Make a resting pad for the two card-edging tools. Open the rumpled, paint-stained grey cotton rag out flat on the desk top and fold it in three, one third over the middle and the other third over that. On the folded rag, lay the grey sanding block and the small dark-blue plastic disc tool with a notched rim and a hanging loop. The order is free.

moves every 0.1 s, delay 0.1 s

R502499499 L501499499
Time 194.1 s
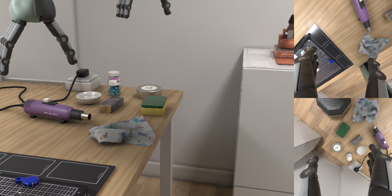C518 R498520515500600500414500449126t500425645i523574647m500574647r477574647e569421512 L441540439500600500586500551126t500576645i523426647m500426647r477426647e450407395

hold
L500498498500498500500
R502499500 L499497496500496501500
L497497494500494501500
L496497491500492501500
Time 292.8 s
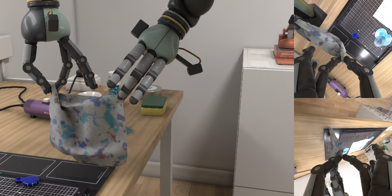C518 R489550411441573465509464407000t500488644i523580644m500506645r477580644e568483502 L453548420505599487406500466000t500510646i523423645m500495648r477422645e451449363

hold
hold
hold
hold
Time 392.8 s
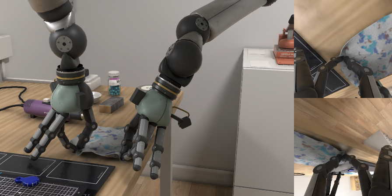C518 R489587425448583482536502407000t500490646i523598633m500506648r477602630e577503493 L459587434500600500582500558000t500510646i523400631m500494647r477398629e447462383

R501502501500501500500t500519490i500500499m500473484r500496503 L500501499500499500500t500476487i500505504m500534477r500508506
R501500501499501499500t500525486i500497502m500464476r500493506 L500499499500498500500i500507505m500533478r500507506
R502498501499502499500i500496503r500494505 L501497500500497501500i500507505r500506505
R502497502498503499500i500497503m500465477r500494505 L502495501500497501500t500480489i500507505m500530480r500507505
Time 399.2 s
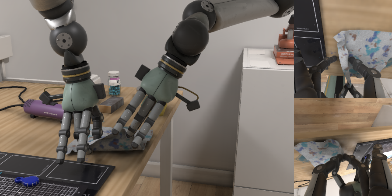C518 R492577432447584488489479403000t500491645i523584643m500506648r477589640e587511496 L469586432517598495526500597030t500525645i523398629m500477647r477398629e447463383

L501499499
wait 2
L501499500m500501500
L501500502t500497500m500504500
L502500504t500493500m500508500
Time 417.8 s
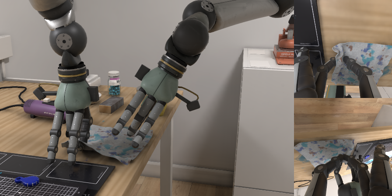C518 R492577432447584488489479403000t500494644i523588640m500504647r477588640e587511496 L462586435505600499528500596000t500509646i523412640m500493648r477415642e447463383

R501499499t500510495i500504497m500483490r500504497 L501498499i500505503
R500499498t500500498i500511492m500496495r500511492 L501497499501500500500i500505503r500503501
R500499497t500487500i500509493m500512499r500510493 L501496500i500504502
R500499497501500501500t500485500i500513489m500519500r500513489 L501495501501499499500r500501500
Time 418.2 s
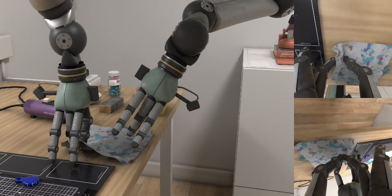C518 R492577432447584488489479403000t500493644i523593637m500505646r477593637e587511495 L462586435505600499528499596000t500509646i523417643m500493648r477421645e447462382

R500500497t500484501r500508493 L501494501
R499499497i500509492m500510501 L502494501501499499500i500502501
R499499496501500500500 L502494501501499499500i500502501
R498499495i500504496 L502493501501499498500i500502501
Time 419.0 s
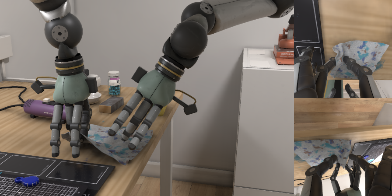C518 R490577428446584490488481403029t500475645i523603629m500522647r477603629e584511492 L462581436509600503525495597000t500509646i523421645m500493648r477422645e447460379

R499499495 L502494503498500499500
R499499496501500500500 L502494503498500499500
R499499496501500500500 L502494503498500499500
R499499496501500501500 L503494503498500499500
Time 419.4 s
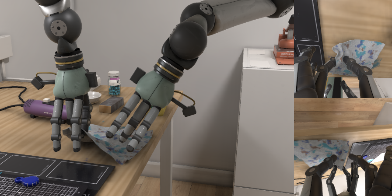C518 R489577426446583491488482402029t500475645i523603629m500522647r477603629e583510490 L463579438511599500525497597000t500509646i523423645m500493648r477422645e447460381

R499499496501500501500 L503495503498500499500
R499499496 L502496502
L502496503499500499500
R500500497501501500500 L503496502
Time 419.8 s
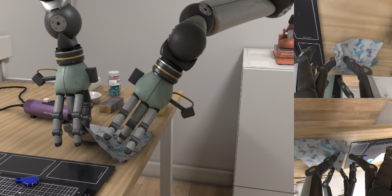C518 R488577425445583492489483402029t500475645i523603629m500522647r477603629e582510489 L463577439512599498525499597000t500509646i523423645m500493648r477422645e447460383

R500500498 L503497501499500500500
L502498500
hold
hold
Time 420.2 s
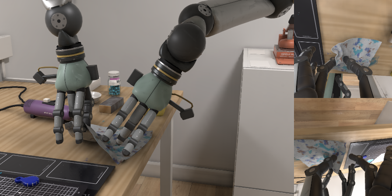C518 R487577424445583493488484402029t500475645i523603629m500522647r477603629e581510488 L464576439513599497525500597000t500509646i523423645m500493648r477422645e447460383

L501499500
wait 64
R501499500500499501500 L502499501498500501500
R502499500500498501500 L502499502497500501500
R502499501500498501500 L501499503496500502500
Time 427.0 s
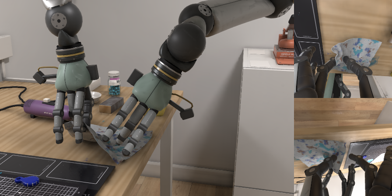C518 R487577424445583493489484402029t500475645i523603629m500522647r477603629e582510489 L464576440512599495525501597000t500509646i523423645m500493648r477422645e446460386

R501499500501498501500 L502499503495500502500
R501498500501497501500 L502499503494499503500
R501498500500497501500 L502500503493499503500
R502499500500497500500 L502500503493499503500
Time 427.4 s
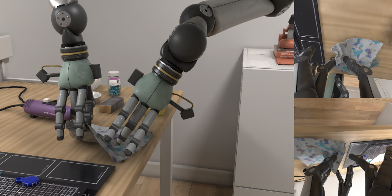C518 R487577425444582492492485402029t500475645i523603629m500523647r477603629e581509490 L464576441510599489524508597000t500509646i523423645m500493648r477422645e446461391

R502499500501496501500 L502500504493499503500
R501499500501496501500 L502500504493500503500
R501499501501497501500 L502500504492500504500
R502498500501497501500 L503500504492499504500
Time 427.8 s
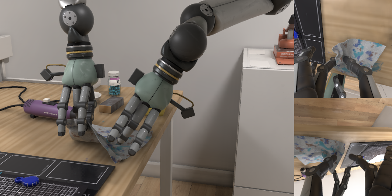C518 R488577425444582489498486401029t500475645i523603629m500523647r477603629e581508492 L464577442505597477523521595000t500509646i523423645m500493648r477422645e447463404

R502499500500496501500 L503501504492499504500
R501499500500496501500 L503501503492499503500e505501529
R501499500501497501500 L503500503492499503500e506499530
R502498500501497501500 L502499503493499503500e507499527
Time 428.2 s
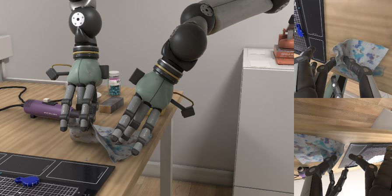C518 R488577425443581487503486401029t500475645i523603629m500523647r477603629e581508493 L465578444501594466520533592000t500509646i523423645m500493648r477422645e449464416

R501498500501497501500 L502500503494500503500e508500525
R501499500500497501500 L502500503494500503500e508500524
R501499500500497500500 L503500502494499503500e508500522
R502499501500498500500 L502499503496499502500e507499519
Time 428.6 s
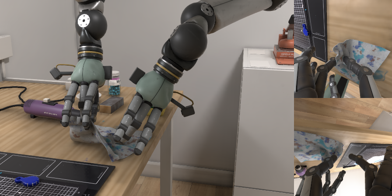C518 R488577425443581485508487401029t500475645i523603629m500523647r477603629e581506494 L465578445498590457517543589000t500509646i523423645m500493648r477422645e452464426

R501499500501498501500 L501499503497500502500e506498516
L501500501498500501500
R501499499500500500500
R501498500
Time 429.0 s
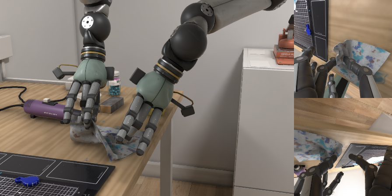C518 R488577425443581484510488401029t500475645i523603629m500523647r477603629e581506495 L465578446496588453516547587000t500509646i523423645m500493648r477422645e453463430

hold
hold
hold
hold
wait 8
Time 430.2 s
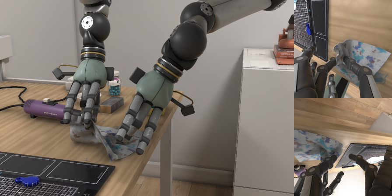C518 R488576425443581484510488401029t500475645i523603629m500523647r477603629e581506495 L465578446496588453516547587000t500509646i523423645m500493648r477422645e453463430

hold
hold
hold
hold
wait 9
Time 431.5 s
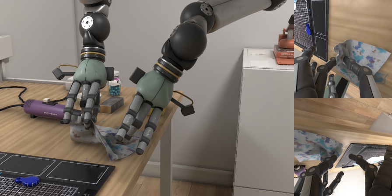C518 R488576425443581484510488401029t500475645i523603629m500523647r477603629e581506495 L465578446496588453516547587000t500509646i523423645m500493648r477422645e453463430

hold
hold
hold
hold
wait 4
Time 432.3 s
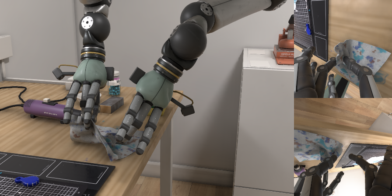C518 R488576425443581484510488401029t500475645i523603629m500523647r477603629e581506495 L465578446496588453516547587000t500509646i523423645m500493648r477422645e453463430

hold
hold
hold
hold
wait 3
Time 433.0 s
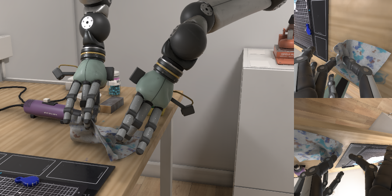C518 R488576425443581484510488401029t500475645i523603629m500523647r477603629e581506495 L465578446496588453516547587000t500509646i523423645m500493648r477422645e453463430

hold
hold
hold
hold
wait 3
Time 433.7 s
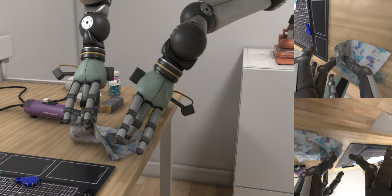C518 R488576425443581484510488401029t500475645i523603629m500523647r477603629e581506495 L465578446496588453516547587000t500509646i523423645m500493648r477422645e453463430

hold
hold
hold
hold
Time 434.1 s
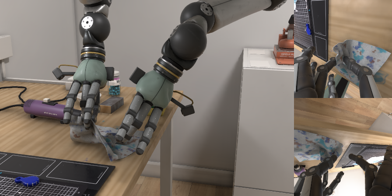C518 R488576425443581484510488401029t500475645i523603629m500523647r477603629e581506495 L465578446496588453516547587000t500509646i523423645m500493648r477422645e453463430

hold
hold
hold
hold
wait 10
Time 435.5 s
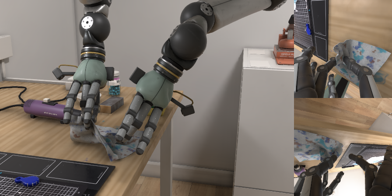C518 R488576425443581484510488401029t500475645i523603629m500523647r477603629e581506495 L465578446496588453516547587000t500509646i523423645m500493648r477422645e453463430

L501498498501500499500
L501498497503500498500
L501499495504500497500
L500499494505500497500
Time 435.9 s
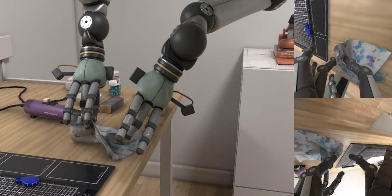C518 R488576425443581484510488401029t500475645i523603629m500523647r477603629e581506495 L465578445498590456517544588000t500509646i523423645m500493648r477422645e451462426

L500498494506500497500
L501498494506501496500
L501499494506501496500
L501499493507500495500
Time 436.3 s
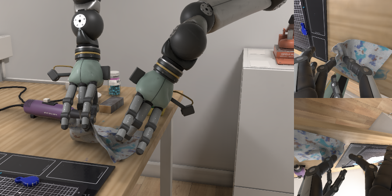C518 R488576425443581484510488401029t500475645i523603629m500523647r477603629e581506495 L465578443503593463520535591000t500509646i523423645m500493648r477422645e448461417

L501498493507500495500
L501498493507500495500
L501499493507500495500
L501499492507501495500
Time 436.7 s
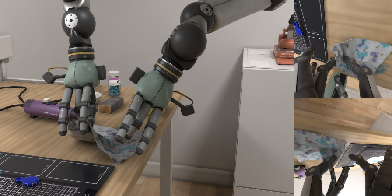C518 R488576425443581484510488401029t500475645i523603629m500523647r477603629e581506495 L465578440510596473522524594000t500509646i523423645m500493648r477422645e446459405

L501499492507501495500
L501499493507500496500
L501498493507500496500
L501498493507500496500
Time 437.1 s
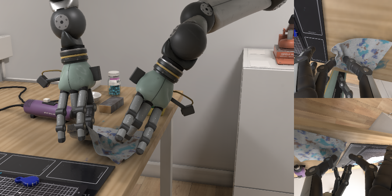C518 R488576425443581484510488401029t500475645i523603629m500523647r477603629e581506495 L465578438515597482524514596000t500509646i523423645m500493648r477422645e445458397

L501499494506500496500
L501499495505501497500
L501499496504501497500
L501499496503500497500
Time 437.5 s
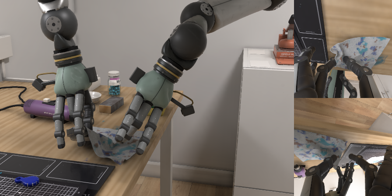C518 R488576425443581484510488401029t500475645i523603629m500523647r477603629e581506495 L465578435521597491526503597000t500509646i523423645m500493648r477422645e446458386

hold
L501499499501500500500
hold
hold
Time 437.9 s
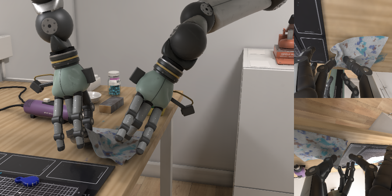C518 R488576425443581484510488401029t500475645i523603629m500523647r477603629e581506495 L465578434523597494526500597000t500509646i523423645m500493648r477422645e446457384

hold
hold
hold
hold
hold
L501499500
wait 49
L500498500
L500497501
L500496502500500501500
L500496502
